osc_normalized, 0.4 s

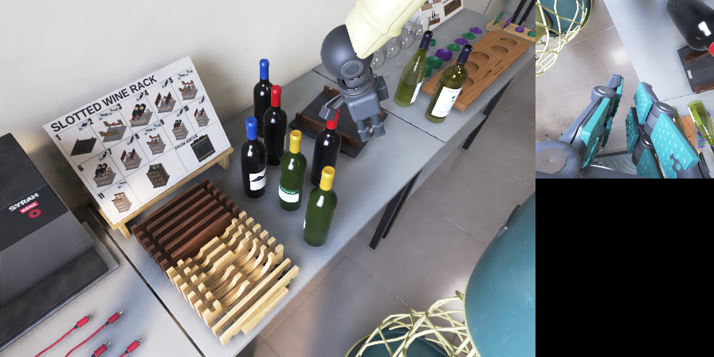R 504 -83 1185, -17 -41 -89, 76 -63 15, 16. Base. Camera 276 491 1708, 43 -46 -77, -73 -68 0

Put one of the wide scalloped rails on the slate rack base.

[0.094, 0.558, -0.170, 0.028, 0.034, 0.313, 0.71, 0.000, 0.000, 0.000]
